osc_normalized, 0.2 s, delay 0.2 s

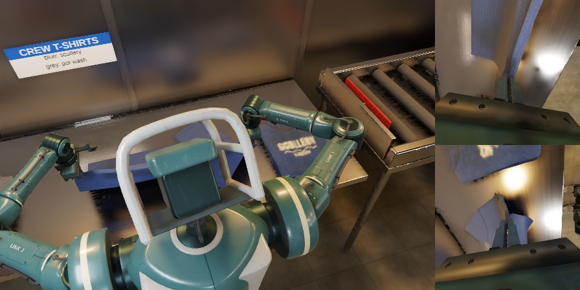R 515 -305 1027, 25 -3 -97, -97 6 -25, 4. L 553 307 1028, 25 -2 -97, -97 7 -25, 4. Base. Camera -301 43 1925, 66 -19 -72, -31 -95 -4

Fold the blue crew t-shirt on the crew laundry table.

[-0.018, 0.004, 0.063, -0.003, -0.021, -0.005, 0.89, -0.018, 0.001, 0.062, -0.002, -0.028, -0.001, 1.00, 0.000, 0.000, 0.000]
